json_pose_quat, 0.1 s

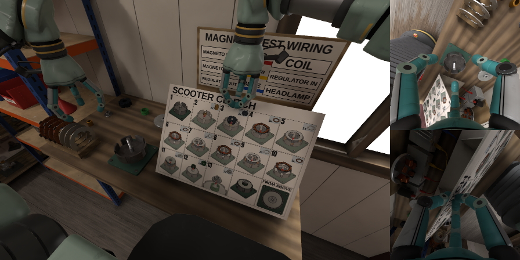R 498 79 265, -1 0 -100, -100 2 1, 3, tips 0 -14 148, 5 5 146, -5 5 146. L 346 495 230, 0 0 -100, 51 86 0, 74, tips 0 45 146, 39 -23 147, -39 -22 147. Base. Head 23 42. Camera 103 36 506, 69 29 -67, 38 -92 0
{"right": {"position": [0.498, 0.079, 0.265], "rotation": [0.005, 0.700, -0.714, -0.004], "gripper": 0.003, "thumb": [0.000, -0.014, 0.148], "index": [0.005, 0.005, 0.146], "middle": [-0.005, 0.005, 0.146]}, "left": {"position": [0.346, 0.495, 0.230], "rotation": [0.000, -0.265, -0.964, 0.002], "gripper": 0.074, "thumb": [0.000, 0.045, 0.146], "index": [0.039, -0.023, 0.147], "middle": [-0.039, -0.022, 0.147]}, "base": [0.000, 0.000, 0.000], "head": [0.395, 0.728]}

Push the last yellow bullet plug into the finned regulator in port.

{"right": {"position": [0.499, 0.079, 0.268], "rotation": [0.000, 0.700, -0.714, -0.001], "gripper": 0.000, "thumb": [0.000, 0.000, 0.140], "index": [-0.008, -0.005, 0.137], "middle": [0.007, -0.005, 0.138]}, "head": [0.393, 0.727]}
